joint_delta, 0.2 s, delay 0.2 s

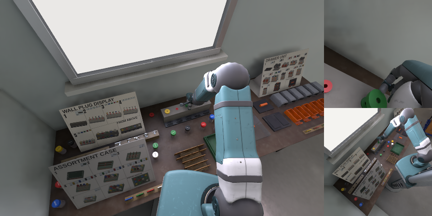R joints -12 55 101 -12 -1, 635 141 99, 0 -1 -100, 97 23 -1, 18, tips 16 24 107, 18 68 107, 6 45 64. Torso joints 768. Base. Camera 10 188 910, 56 12 -82, 21 -98 0

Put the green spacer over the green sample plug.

R497524490486500496t500502499i501496499m500500500 B500500500
